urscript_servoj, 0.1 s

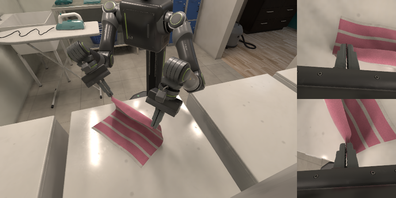R joints 60 -14 73 32 -110 -15, 596 113 149, 2 57 -82, 84 -46 -30, 2. L joints 47 39 88 44 -107 10, 651 371 158, 42 -11 -90, -8 -99 8, 2. Torso joints 652. Camera 929 494 595, -62 -33 -71, -48 88 0
servoj([1.0546, -0.2501, 1.2704, 0.5615, -1.9132, -0.2681]) # right
rq_move(250) # right
servoj([0.8216, 0.6807, 1.5285, 0.7718, -1.8748, 0.1662]) # left
rq_move(250) # left
set_torso([0.652])

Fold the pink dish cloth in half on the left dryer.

servoj([1.0554, -0.2512, 1.2700, 0.5610, -1.9133, -0.2673]) # right
rq_move(253) # right
rq_move(251) # left
